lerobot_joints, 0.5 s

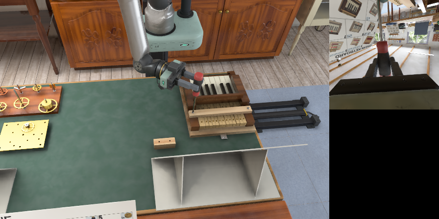R joints 36 41 25 123 104 70 14, 576 75 219, 59 81 1, -81 59 -1, 33. Torso joints 495. Base. Camera 1243 -138 891, -64 10 -76, 12 99 2
{"j1.pos": 36.1, "j2.pos": 40.6, "j3.pos": 25.0, "j4.pos": 122.7, "j5.pos": 104.0, "j6.pos": 69.7, "j7.pos": 13.9, "grip.pos": 30, "t1.pos": 494.5, "forward.pos": 0.0, "left.pos": 0.0, "turn_left.pos": 0.0}

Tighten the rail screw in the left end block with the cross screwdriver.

{"j1.pos": 36.1, "j2.pos": 38.7, "j3.pos": 25.3, "j4.pos": 123.2, "j5.pos": 104.8, "j6.pos": 69.0, "j7.pos": 15.2, "grip.pos": 0, "t1.pos": 494.9, "forward.pos": 0.0, "left.pos": -0.2, "turn_left.pos": 0.0}
